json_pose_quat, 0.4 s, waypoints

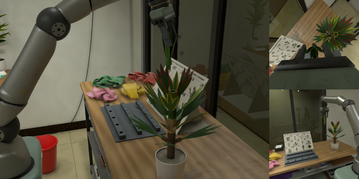R 639 4 491, 27 -20 -94, -66 -75 -3, 57. Base. Camera 230 -918 703, 26 89 -37, 96 -29 -2
{"arm": {"position": [0.639, 0.004, 0.491], "rotation": [0.045, 0.921, -0.351, 0.165], "gripper": 0.057}, "base": [0.000, 0.000, 0.000]}

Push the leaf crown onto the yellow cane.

{"arm": {"position": [0.625, -0.077, 0.527], "rotation": [0.042, 0.945, -0.279, 0.167], "gripper": 0.047}}
